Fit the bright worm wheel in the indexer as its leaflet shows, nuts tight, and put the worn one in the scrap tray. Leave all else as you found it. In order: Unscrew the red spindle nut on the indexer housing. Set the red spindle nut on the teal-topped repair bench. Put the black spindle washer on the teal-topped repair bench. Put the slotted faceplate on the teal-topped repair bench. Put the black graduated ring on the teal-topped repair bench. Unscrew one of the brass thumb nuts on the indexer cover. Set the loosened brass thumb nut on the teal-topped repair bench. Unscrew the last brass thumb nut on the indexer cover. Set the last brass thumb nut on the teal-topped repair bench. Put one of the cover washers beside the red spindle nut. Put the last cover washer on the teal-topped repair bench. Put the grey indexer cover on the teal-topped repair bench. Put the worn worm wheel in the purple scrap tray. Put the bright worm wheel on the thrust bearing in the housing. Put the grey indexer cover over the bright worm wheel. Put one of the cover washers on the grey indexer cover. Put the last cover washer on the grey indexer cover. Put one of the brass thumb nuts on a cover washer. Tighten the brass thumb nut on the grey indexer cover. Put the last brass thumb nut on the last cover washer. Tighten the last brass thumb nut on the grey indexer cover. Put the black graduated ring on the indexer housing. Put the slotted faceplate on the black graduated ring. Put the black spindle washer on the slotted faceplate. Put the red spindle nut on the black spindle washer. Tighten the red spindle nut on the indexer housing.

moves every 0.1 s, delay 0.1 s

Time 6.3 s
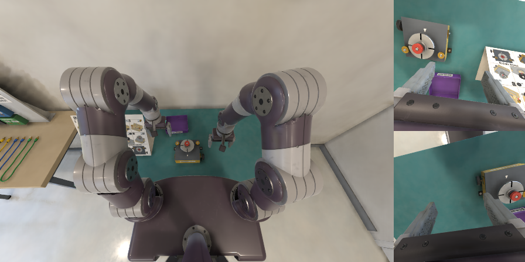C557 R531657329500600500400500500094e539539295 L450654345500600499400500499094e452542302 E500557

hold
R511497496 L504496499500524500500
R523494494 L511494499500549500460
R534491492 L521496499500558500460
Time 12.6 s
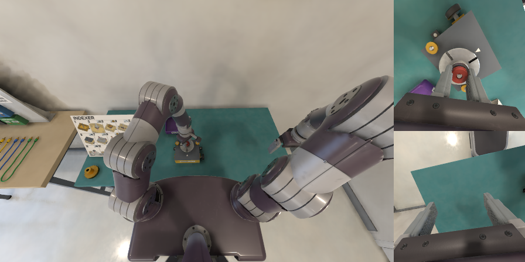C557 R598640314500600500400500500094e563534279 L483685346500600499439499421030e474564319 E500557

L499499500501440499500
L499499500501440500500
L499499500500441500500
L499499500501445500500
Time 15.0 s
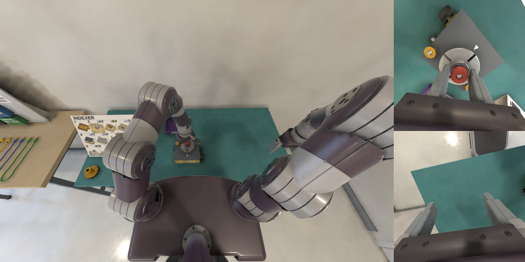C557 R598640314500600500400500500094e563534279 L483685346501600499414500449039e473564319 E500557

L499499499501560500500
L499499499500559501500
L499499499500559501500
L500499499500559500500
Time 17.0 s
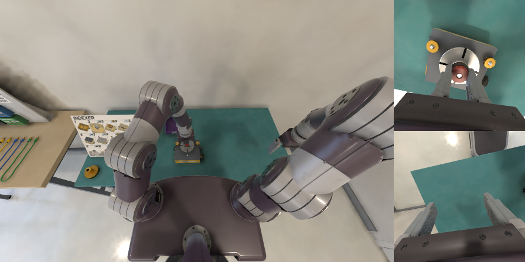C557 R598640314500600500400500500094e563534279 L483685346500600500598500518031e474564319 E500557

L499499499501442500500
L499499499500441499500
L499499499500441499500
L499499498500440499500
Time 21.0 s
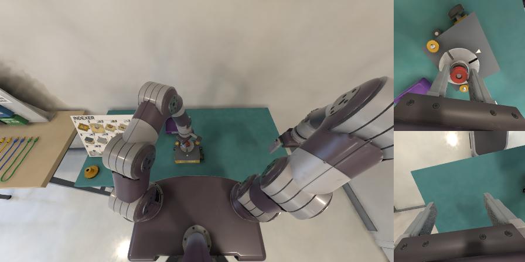C557 R598640314500600500400500500094e563534279 L483685346501600499427500432040e474564319 E500557

L499499499501560500500
L499499499501560500500
L499499499500559501500
L499499499500559501500
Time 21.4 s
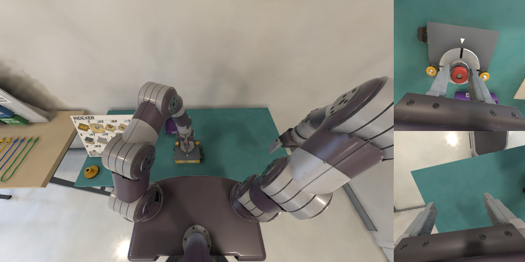C557 R598641314500600500400500500094e563534279 L483685346500600499401500514040e473564319 E500557

L499500499500560500500
L499500499500560500500
L499499499500559500500
L499499499501559500500
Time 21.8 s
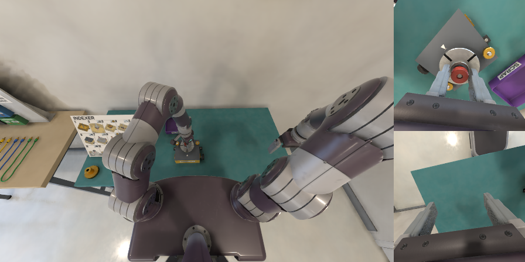C557 R598641314500600500400500500094e563534279 L483685346500600499450500586040e474564319 E500557

L499499499501559500500
L499499499500560501500
L500499499500560501500
L500499499500559500500
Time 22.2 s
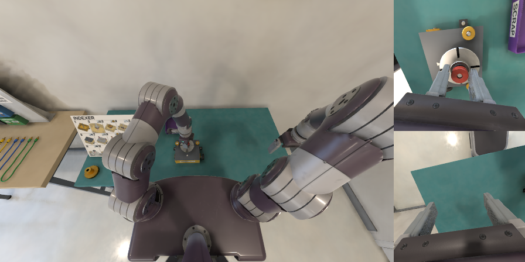C557 R598640314500600500400500500094e563534279 L483685346499600500536500593040e474564319 E500557

L499499499500559500500
L499500499501559500500
L499500499501555500489
L499499499500535500500
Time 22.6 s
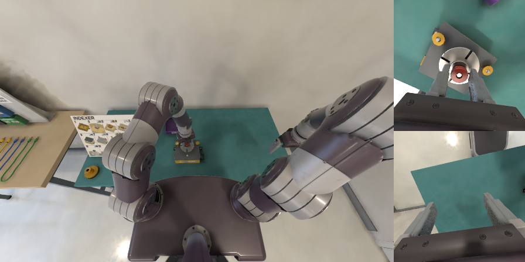C557 R598641314500600500400500500094e563534279 L483685346500600501595500532040e474564318 E500557

hold
hold
L499499499501496500500
Re500501500 L499499499500475500500e501498503
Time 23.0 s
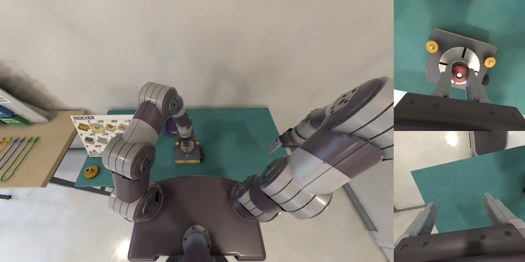C557 R598640314500600500400500500094e563534279 L483685346500600500599500512031e474564319 E500557

L499499499500452499500
L499499499500442499500
L499499499500441500500
L499499499500440500500
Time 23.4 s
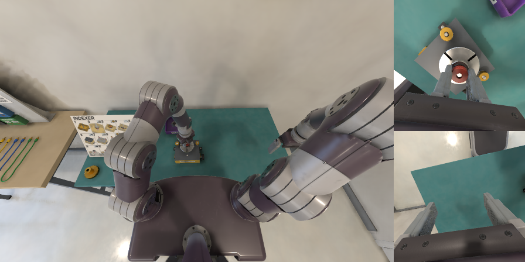C557 R598641314500600500400500500094e563534279 L483685346499600500569500572031e474564319 E500557

L499499499500440499500
L499499499500441499500
L499499498500440500500
L499499498500440500500
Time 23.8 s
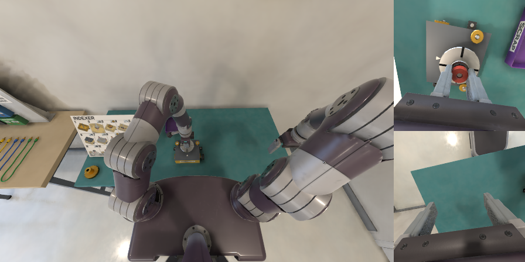C557 R598641314500600500400500500094e563534279 L483685346499600500487500599031e474564319 E500557

L499499498500440499500
L499499498500441499500
L499499497500440500500
L499499497499441500500
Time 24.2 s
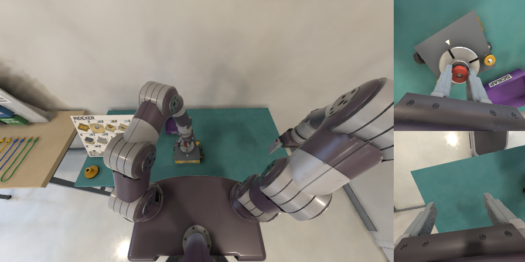C557 R598641314500600500400500500094e563534279 L483685346500600500414500552031e474564319 E500557

L499499497499440499500
L499499497500440499500
L500499497500440499500
L500499497499440499500
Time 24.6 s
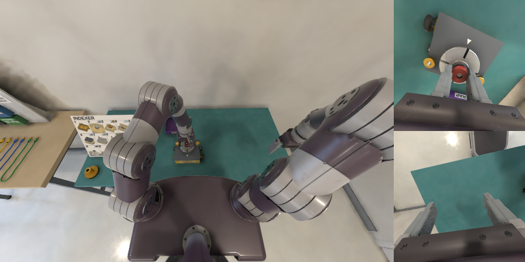C557 R598641314500600500400500500094e563534279 L483685346500600500403500476031e474564319 E500557

L500499497499441499500
L500499498500441499500
L500499498500440500500
L500499498500440500500
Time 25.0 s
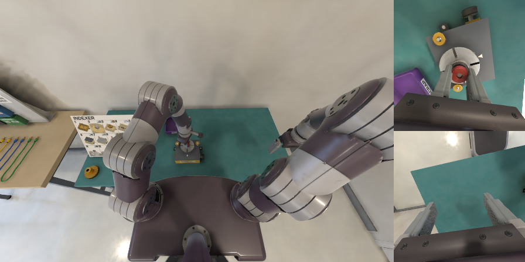C557 R598641314500600500400500500094e563534279 L483685346500600500468500405031e474564319 E500557

L500499498500440499500
L500499498500440499500
L500499498500445499500
L500499499500465499500
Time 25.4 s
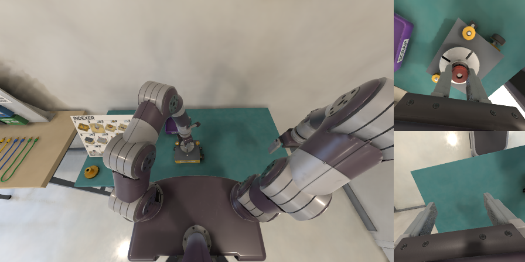C557 R598641314500600500400500500094e563534279 L483685346500600500554500416031e474564319 E500557

hold
L500499499500498500500
hold
hold
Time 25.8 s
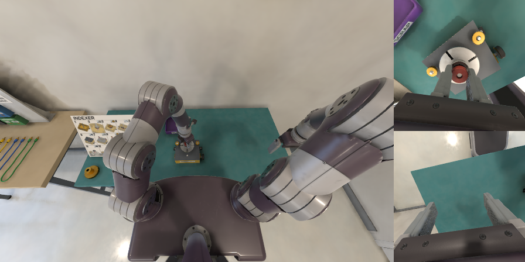C557 R598641314500600500400500500094e563534279 L483684346500600500570500429031e474564319 E500557

L500499499500500500508
hold
hold
hold
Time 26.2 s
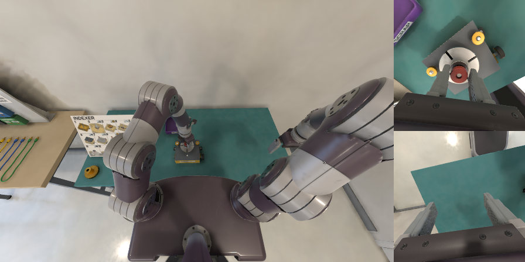C557 R598641314500600500400500500094e563534279 L483684346500600500570500429039e474564319 E500557

L499499499500505500500
L499499499500525500500
L499499499500547500500
L499499498500557500500
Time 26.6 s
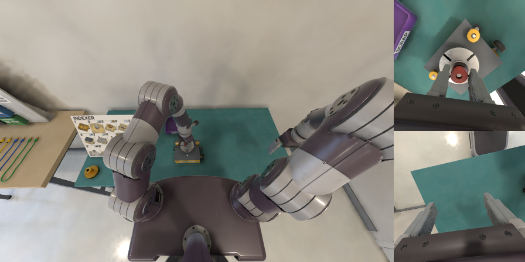C557 R598641314500600500400500500094e563534279 L483684346500600500550500413039e474564319 E500557

L499499498500560500500
L499500499500560500500
L499500499500559500500
L499499498500560500500
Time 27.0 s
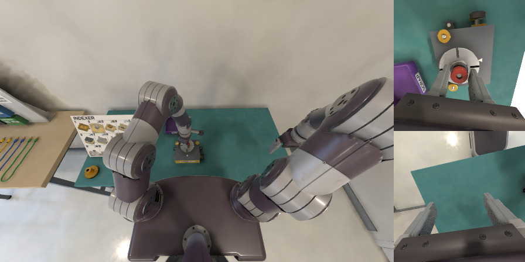C557 R598641314500600500400500500094e563534279 L483684346500600500475500403039e474564319 E500557

L499499499500559500500
L499499499500559500500
L499499499500560500500
L499499499500560500500
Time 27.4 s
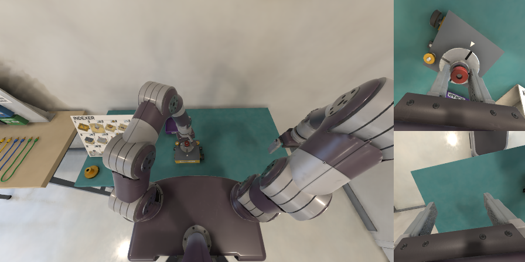C557 R598641314500600500400500500094e563534279 L483684346500600499405500470039e474564319 E500557

L499499499500560500500
L499499499500559500500
L499499499501559501500
L499499499501560500500
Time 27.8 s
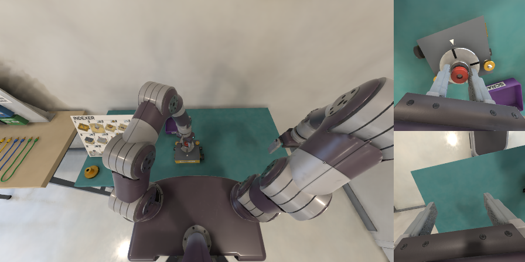C557 R598641314500600500400500500094e563534279 L483684346500600499417500555039e474564319 E500557

L500499499500560500500
L499499499500559501500
L499500499501559501500
L499500499500559500500
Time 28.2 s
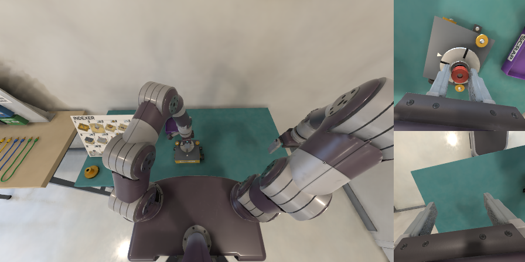C557 R598641314500600500400500500094e563534279 L483684346499600500491500600039e474564319 E500557

L499499499500560500500
L499499500500559500500
L499499499500559500500
L499499499501559500500
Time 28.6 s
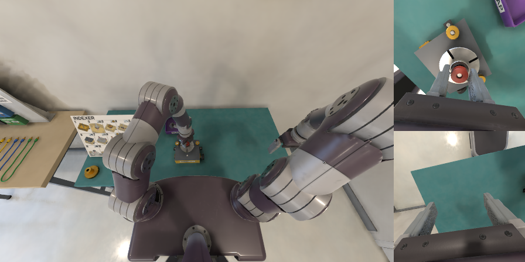C557 R598641314500600500400500500094e563534279 L483684346499600500572500569039e474564319 E500557

L499499499501556500490
L499499499500535500500
L500499499500513500500
hold
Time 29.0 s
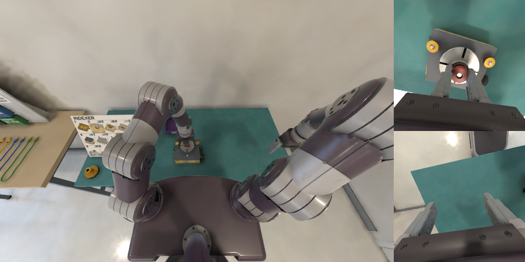C557 R598641314500600500400500500094e563534279 L483684346500600500599500511031e474564319 E500557

L500499499500495500500
L499499499500474500500
L499499499500452500500
L499499499500442500500
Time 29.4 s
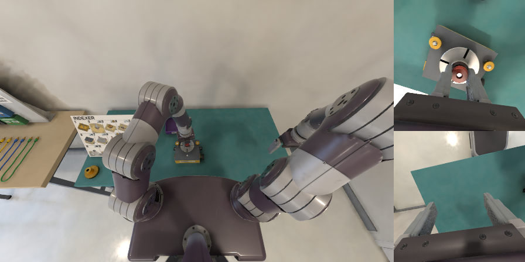C557 R598641314500600500400500500094e563534279 L483684346500600500593500536031e474564319 E500557

L499499499500440499500
L499499499500441499500
L499499499500441500500
L499499498500440500500
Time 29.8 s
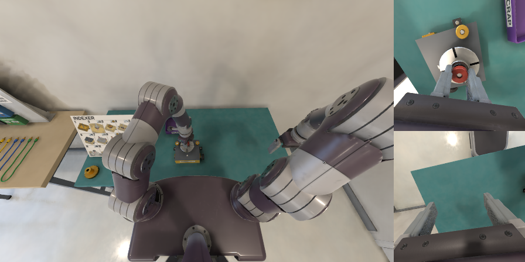C557 R598641314500600500400500500094e563534279 L483684346500600500531500595031e474564318 E500557

L499499498500440500500
L499499498500441500500
L499499498500440499500
L499499498500440499500
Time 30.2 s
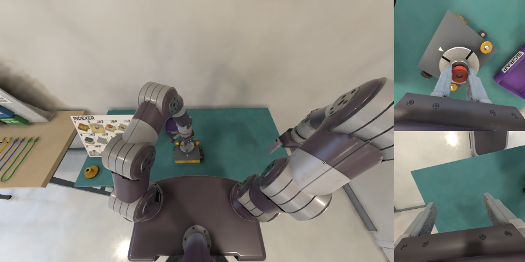C557 R598641314500600500400500500094e563534279 L483684346499600500445500584031e474564318 E500557

L499499498500440500500
L499499498499441500500
L499499498500440499500
L500499498500440499500
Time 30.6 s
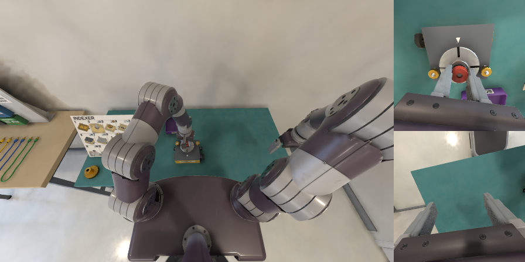C557 R598641314500600500400500500094e563534279 L483684346499600499400500509031e474564318 E500557

L500499498500440499500
L500499498500440499500
L500499498500441499500
L500499498500441499500
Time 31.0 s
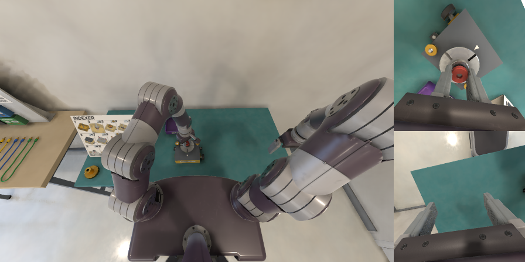C557 R598641314500600500400500500094e563534279 L483684346500600500423500436031e474564318 E500557

L500499498500440499500
L500499498500440499500
Re500501500 L500499498500441499500e501498504
L500499498500441499500
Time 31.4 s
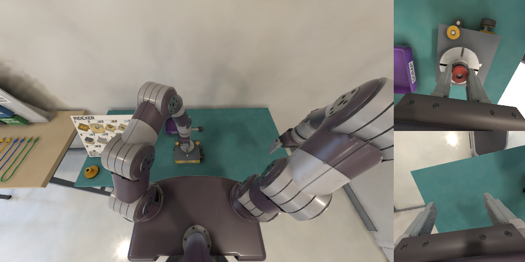C557 R598641314500600500400500500094e563534279 L483684346500600500513500401031e474564318 E500557

L500499498500444499500
L500499498500465500500
hold
hold
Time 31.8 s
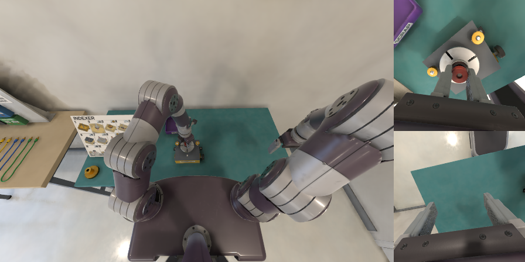C557 R598641314500600500400500500094e563535279 L483684346500600500570500429031e474563319 E500557

hold
L500499499500500499508
hold
hold
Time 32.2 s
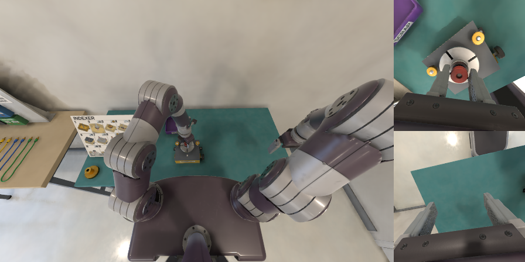C557 R598641314500600500400500500094e563535279 L483684346501600500571500429039e474563319 E500557

L499500499500501500500
L499500499500514500500
L499499499500537500500
L499499499500554500500
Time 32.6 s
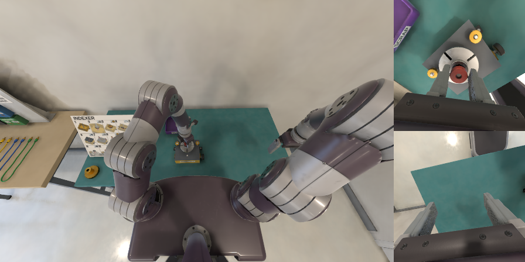C557 R598641314500600500400500500094e563535279 L483684346501600500559500419039e474563319 E500557

L499499499501559500500
L499499499501560500500
L499499499500560500500
L499499499500560500500
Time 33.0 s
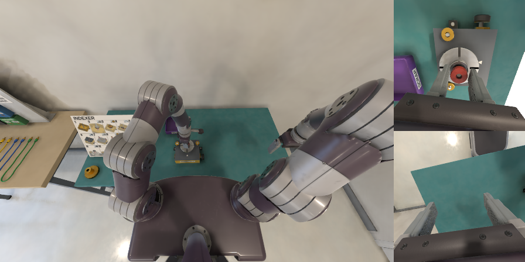C557 R598641314500600500400500500094e563535279 L483684346501600500486500401039e474563319 E500557

L499499499500559500500
L499499499500560501500
L499500498500560501500
L499500498500560500500
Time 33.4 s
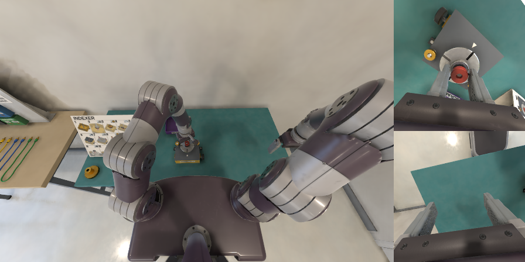C557 R598641314500600500400500500094e563535279 L483684346500600499414500449039e474563319 E500557

L499499499500560500500
L499499499500559500500
L499499499500559500500
L499499499500559500500
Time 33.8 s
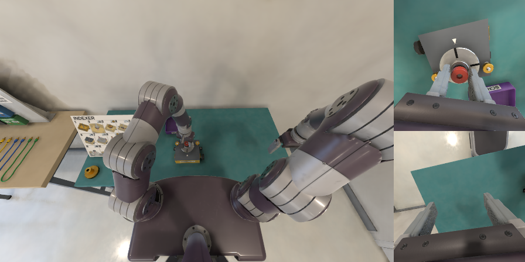C557 R598641314500600500400500500094e563535279 L483684346500600499407500536039e474564319 E500557

L499499499501559500500
L499500499501559500500
L499500499500560501500
L499499499500560501500
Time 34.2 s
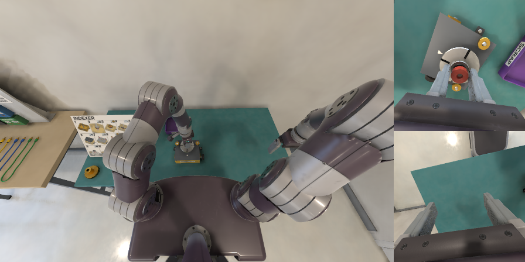C557 R598641314500600500400500500094e563535279 L483684346500600500481500598039e474564319 E500557

L500499499500559500500
L500499499501560500500
L499499499501560500500
L499499499500559500500
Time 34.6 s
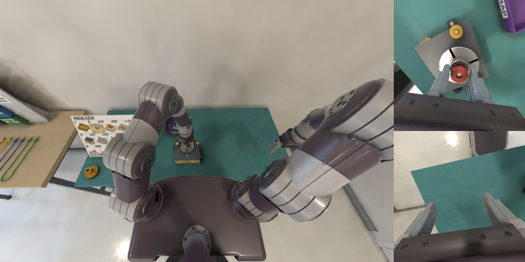C557 R598641314500600500400500500094e563535279 L483684346499600501565500576039e474564319 E500557

L499499499500559500500
L499499499500547500461
L499499499500523500500
hold
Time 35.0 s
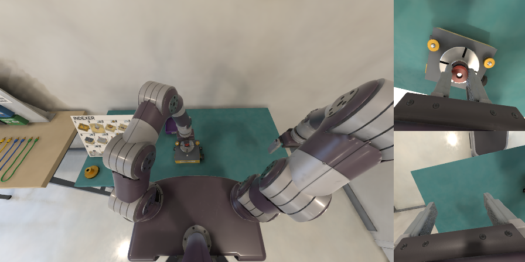C557 R598641314500600500400500500094e563535279 L483684346500600500599500512031e474563319 E500557

hold
L499499499501486500500
L499499499501462500500
L499499499500446500500
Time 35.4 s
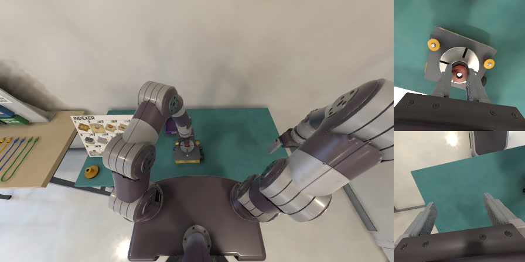C557 R598641314500600500400500500094e563535279 L483684346500600501597500526030e474563319 E500557

L499499499500441499500
L499499499500440499500
L499499499500440499500
L499499499500441499500
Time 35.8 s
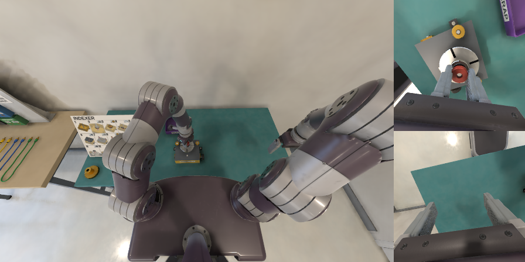C557 R598641314500600500400500500094e563535279 L483684346499600500541500591030e474564318 E500557

L499499498500441499500
L499498498500440500500
L499498498500440500500
L499498498500440499500
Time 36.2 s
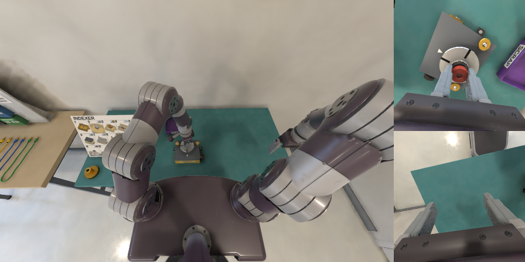C557 R598641314500600500400500500094e563535279 L483684346499600500454500589030e474564318 E500557

L499498498500441499500
L499498498500440500500
L499498498500441500500
L499498498500441499500
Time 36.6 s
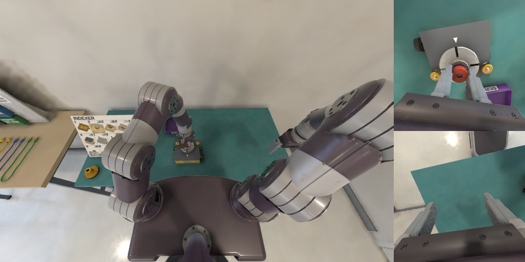C557 R598641314500600500400500500094e563535278 L483684346499600500402499520030e474564318 E500557

L500498498500440499500
L500498498500440499500
L500498498500441499500
L500497498500440499500
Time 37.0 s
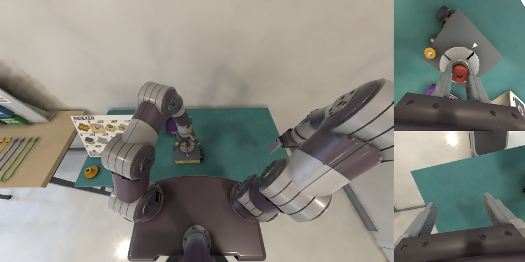C557 R598641314500600500400500500094e563535278 L483684346500600499423499437030e474564318 E500557

L500497498500440499500
L500497498500440499500
L500497498501441499500
L500498499501441499500
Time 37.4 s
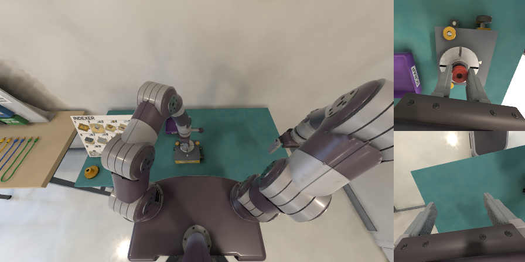C557 R598641314500600500400500500094e563535279 L483684346500600500502500400030e473563318 E500557

L500499499500440499500
L500499499499454500500
L500499499500477500500
hold
